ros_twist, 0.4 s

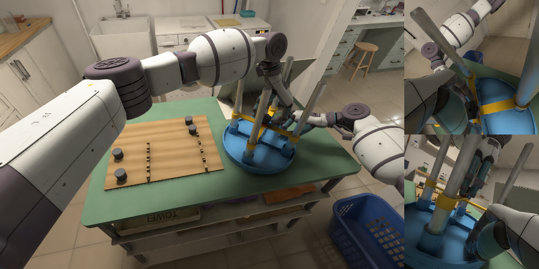R 796 -292 39, 3 46 -89, 40 81 44, 0, tips 20 55 151, 29 65 155, 6 61 152. L 757 -180 161, 1 27 -96, 20 94 26, 56, tips 21 -20 153, 30 -96 155, 6 -96 154. Base. Head 6 46. Camera 198 9 618, 69 7 -72, 10 -99 0

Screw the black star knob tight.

right_twist: {linear: {x: 0.000, y: 0.000, z: 0.000}, angular: {x: 0.00, y: 0.00, z: 0.00}}
right_gripper: {position: 0.000}
right_thumb: {thumb_x: 0.000, thumb_y: 0.000, thumb_z: 0.000}
right_index: {index_x: 0.000, index_y: 0.000, index_z: 0.000}
right_middle: {middle_x: 0.000, middle_y: 0.000, middle_z: 0.000}
left_twist: {linear: {x: 0.004, y: -0.006, z: 0.000}, angular: {x: -0.01, y: 0.06, z: 1.67}}
left_gripper: {position: 0.041}
left_thumb: {thumb_x: 0.000, thumb_y: -0.019, thumb_z: 0.000}
left_index: {index_x: 0.000, index_y: 0.023, index_z: 0.000}
left_middle: {middle_x: 0.000, middle_y: 0.020, middle_z: 0.001}
cmd_vel: {linear: {x: 0.000, y: 0.000}, angular: {z: 0.000}}
head: {pan: 0.00, tilt: 0.00}
